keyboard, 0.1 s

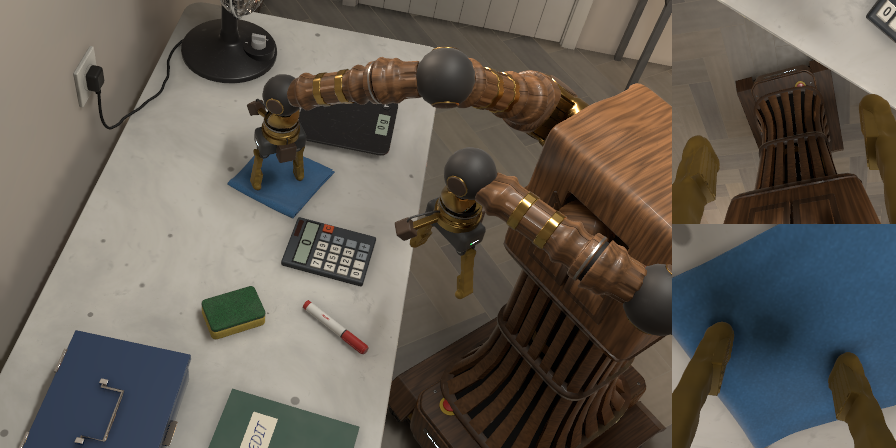R 3 1207 1109, -1 100 1, 93 0 37, 70. L 267 1046 797, 0 100 0, -57 0 82, 100. Camera 1965, 7 77 64, 100 -10 0

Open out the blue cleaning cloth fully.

R> d1 r10 q1 x10
